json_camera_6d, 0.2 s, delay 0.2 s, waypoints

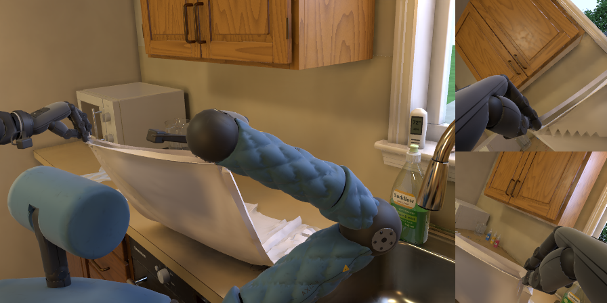R -16 5 811, -4 58 81, 28 -78 57, 0, tips 15 38 124, 23 47 124, 6 48 125, -14 43 56. L -338 -40 1038, 48 48 73, -41 86 -30, 0, tips 11 -50 120, 23 -37 119, 6 -58 129, -13 -47 121. Camera 1499, -5 -95 -29
{"right": {"position": [-0.016, 0.005, 0.811], "rotation": [-0.960, -0.249, 0.128, 0.277, -0.776, 0.566], "gripper": 0.000, "thumb": [0.015, 0.038, 0.124], "index": [0.023, 0.047, 0.124], "middle": [0.006, 0.048, 0.125], "ring": [-0.014, 0.043, 0.056]}, "left": {"position": [-0.338, -0.040, 1.038], "rotation": [0.778, 0.152, -0.609, -0.406, 0.862, -0.303], "gripper": 0.000, "thumb": [0.011, -0.050, 0.120], "index": [0.023, -0.037, 0.119], "middle": [0.006, -0.058, 0.129], "ring": [-0.013, -0.047, 0.121]}}

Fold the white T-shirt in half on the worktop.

{"right": {"position": [-0.023, 0.004, 0.815], "rotation": [-0.960, -0.249, 0.125, 0.275, -0.777, 0.567], "gripper": 0.001, "thumb": [0.021, 0.074, 0.106], "index": [0.022, 0.030, 0.116], "middle": [0.006, 0.033, 0.116], "ring": [-0.013, 0.043, 0.056]}, "left": {"position": [-0.343, -0.041, 1.044], "rotation": [0.778, 0.153, -0.610, -0.406, 0.862, -0.302], "gripper": 0.000, "thumb": [0.020, -0.074, 0.107], "index": [0.022, -0.028, 0.114], "middle": [0.006, -0.038, 0.119], "ring": [-0.013, -0.047, 0.121]}}
